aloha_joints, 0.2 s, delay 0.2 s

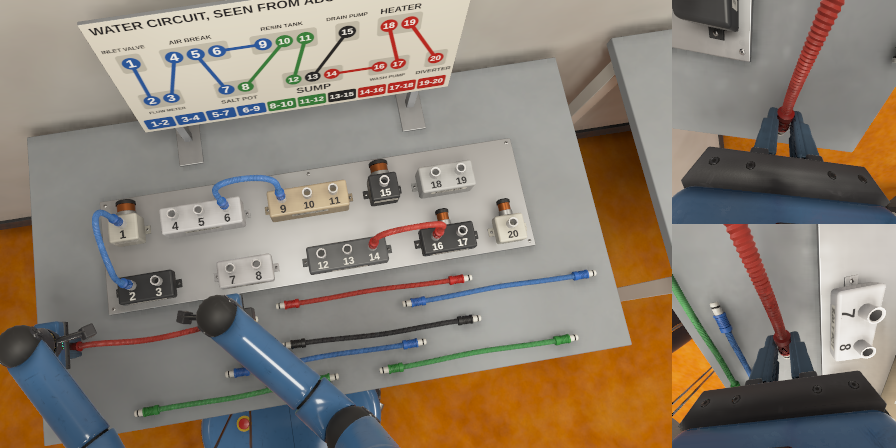R joints -41 2 92 -1 -95 131, 358 24 85, 0 -3 -100, 100 0 0, 20. L joints 31 -5 99 -1 -94 59, 360 390 85, -1 2 -100, -100 0 1, 20. Torso joints 821. Base. Camera 270 -168 1361, 21 -4 -98, -16 -99 0
[0.535, -0.080, 1.725, -0.021, -1.638, 1.029, 0.21, -0.717, 0.035, 1.597, -0.018, -1.651, 2.283, 0.21, 0.821, 0.000, 0.000, 0.000]

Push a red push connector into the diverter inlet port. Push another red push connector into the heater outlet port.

[0.532, -0.082, 1.728, -0.022, -1.639, 1.032, 0.00, -0.715, 0.033, 1.599, -0.017, -1.650, 2.281, 0.00, 0.821, 0.000, -0.076, 0.000]
